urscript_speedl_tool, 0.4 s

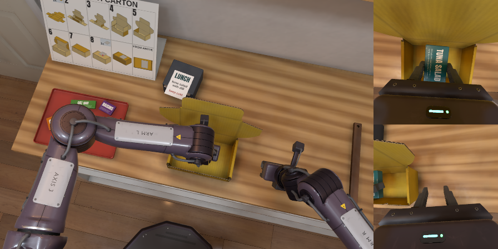R 263 1003 198, -5 92 40, 98 13 -16, 40. L 46 1030 266, 7 95 29, 97 0 -24, 55. Base. Camera 2023, 0 95 32, 100 0 0

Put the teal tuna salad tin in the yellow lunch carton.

speedl(in_tool([0.000, 0.001, 0.000, 0.00, 0.00, 0.00]), a=5) # right
rq_move(162) # right
speedl(in_tool([0.011, 0.105, 0.001, 0.01, 0.00, -0.05]), a=5) # left
rq_move(142) # left
set_base([0.000, 0.000, 0.000])
